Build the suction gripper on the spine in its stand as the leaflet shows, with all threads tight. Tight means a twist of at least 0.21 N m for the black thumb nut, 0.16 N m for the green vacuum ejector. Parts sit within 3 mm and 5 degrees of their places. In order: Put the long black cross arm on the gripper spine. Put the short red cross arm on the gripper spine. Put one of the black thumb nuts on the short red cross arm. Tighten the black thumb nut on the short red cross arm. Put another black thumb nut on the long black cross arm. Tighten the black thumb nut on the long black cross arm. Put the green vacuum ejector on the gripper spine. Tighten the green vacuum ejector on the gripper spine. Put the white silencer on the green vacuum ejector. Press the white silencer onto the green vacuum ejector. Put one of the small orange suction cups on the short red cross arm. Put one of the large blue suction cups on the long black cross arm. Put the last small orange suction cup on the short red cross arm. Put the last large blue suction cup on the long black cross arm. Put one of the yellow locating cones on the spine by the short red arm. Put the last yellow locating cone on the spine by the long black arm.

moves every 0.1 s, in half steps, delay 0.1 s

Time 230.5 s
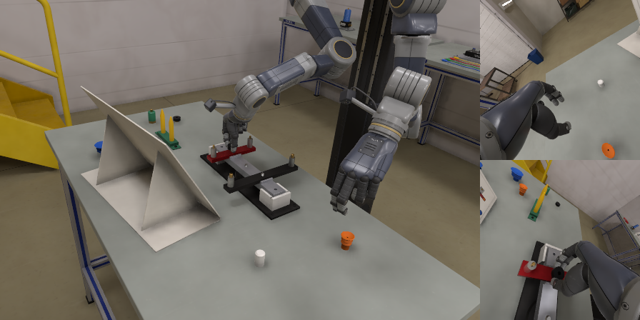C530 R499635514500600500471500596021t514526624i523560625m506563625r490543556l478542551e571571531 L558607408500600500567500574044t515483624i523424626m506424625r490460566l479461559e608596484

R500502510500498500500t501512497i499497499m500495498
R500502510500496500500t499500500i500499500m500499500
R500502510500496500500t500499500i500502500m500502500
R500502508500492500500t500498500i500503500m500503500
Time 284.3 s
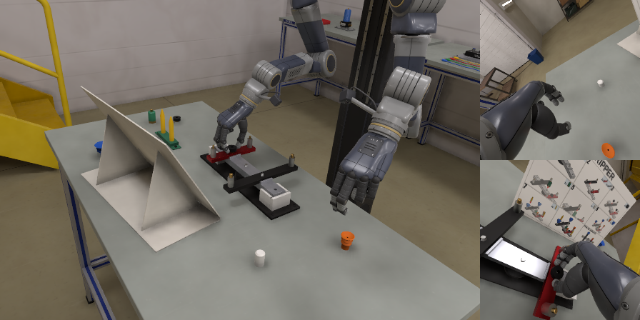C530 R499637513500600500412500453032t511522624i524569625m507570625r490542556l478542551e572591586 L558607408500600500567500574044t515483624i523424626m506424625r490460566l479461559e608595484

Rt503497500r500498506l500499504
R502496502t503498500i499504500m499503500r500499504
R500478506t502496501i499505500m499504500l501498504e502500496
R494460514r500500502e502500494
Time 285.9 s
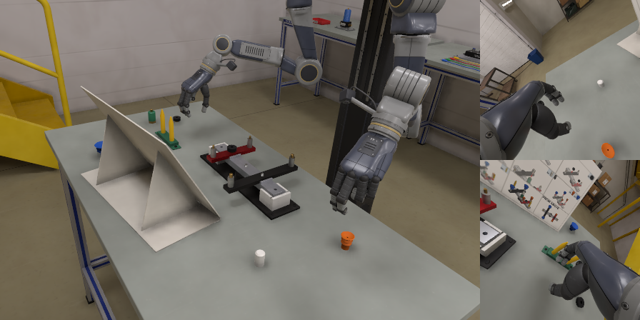C530 R465630566500600500418500442047t515516624i523577625m506578626r490540566l478539560e561595581 L558607408500600500567500574044t515483624i523424626m506424625r490460566l479461559e608596484

R445506599500494500500
R447508597500494502500
R450512593500494502500
R454518585502496500500
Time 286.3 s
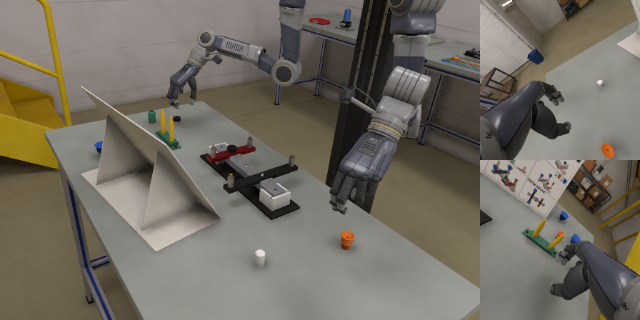C530 R452632587500600499421500438047t515516624i523577625m506578626r490540566l478539560e544597581 L558607408500600500567500574044t515483624i523424626m506424625r490460566l479461559e608596484

R466526563502498500500
R481528538
R494516516e492498512
R500504506
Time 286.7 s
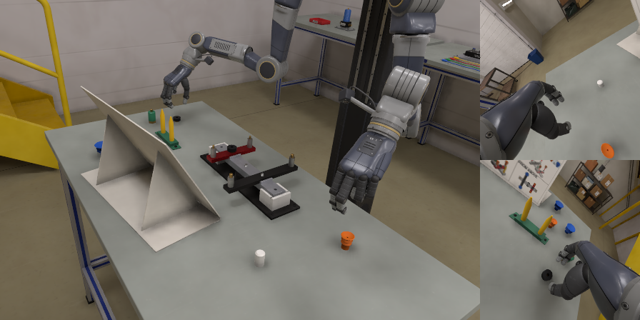C530 R446638598501600500422500437047t515516624i523577625m506578626r490540566l478539560e532595584 L557607408500600500567500574044t515483624i523424626m506424625r490460566l479461559e608596484

hold
hold
hold
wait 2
R502498500
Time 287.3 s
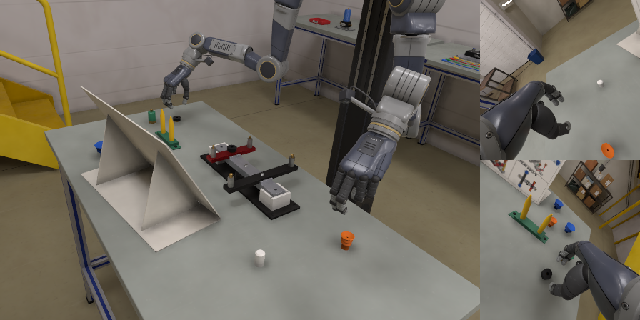C530 R446638599500600500422500437047t515516624i523577625m506578626r490540566l478539560e532595585 L557607408500600500567500574044t515483624i523424626m506424625r490460566l479461559e608596484

R502496498
hold
hold
hold
R500520500
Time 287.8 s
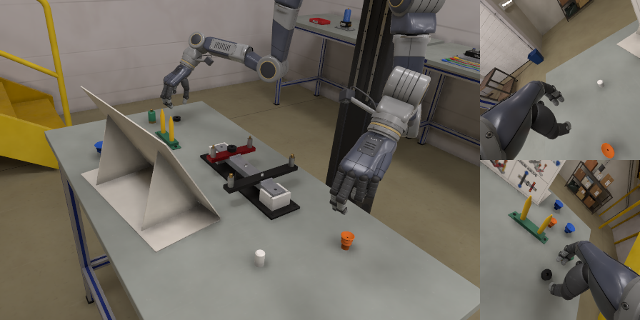C530 R446638598500600500422500437047t515516624i523577625m506578626r490540566l478539560e532595585 L558607408500600500567500574044t515483624i523424626m506424625r490460566l479461559e608596484

R500542500
R500554500
R500554500
R500542500500500500500
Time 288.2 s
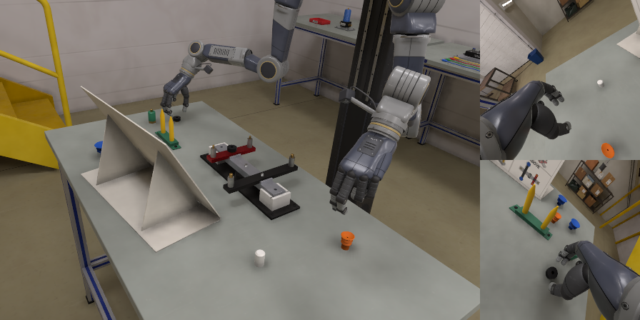C530 R445648598500600500422500437047t515516624i523577625m506578626r490540566l478539560e532595585 L558607408500600500567500574044t515483624i523424626m506424625r490460566l479461559e608596484

R500528500
R502514500
hold
R502498500
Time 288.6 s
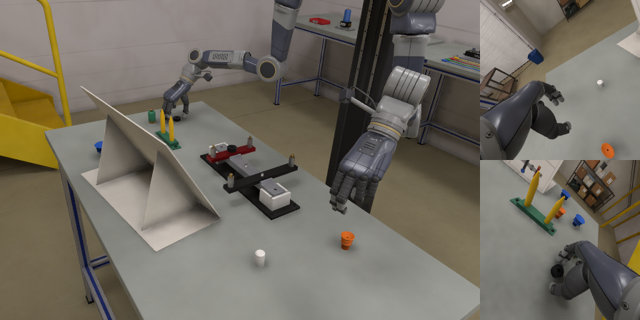C530 R445652598501600500422500437047t515516624i523577625m506578626r490540566l478539560e532595585 L558607408500600500567500574044t515483624i523424626m506424625r490460566l479461559e608596484

hold
Rt500504500i500496500m500495500
Rt500505500i500495500m500494500
Rt500505500i500495500m500494500
Rt500504500i500495500m500494500
